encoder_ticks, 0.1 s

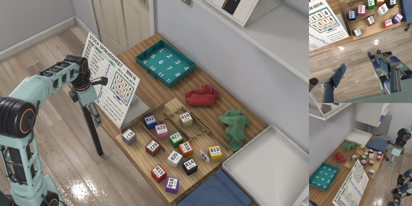R joints -37 10 4 110 -1 59 40, 347 268 1125, 0 0 -100, 2 -100 0, 108. Torso joints 430. Base. Camera 149 -557 2251, 31 51 -80, 83 -56 -4
1629,2163,2091,3305,2040,2724,2503,108,430,0,0,2048

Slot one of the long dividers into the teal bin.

1663,2190,2078,3278,2041,2725,2434,68,430,0,0,2048
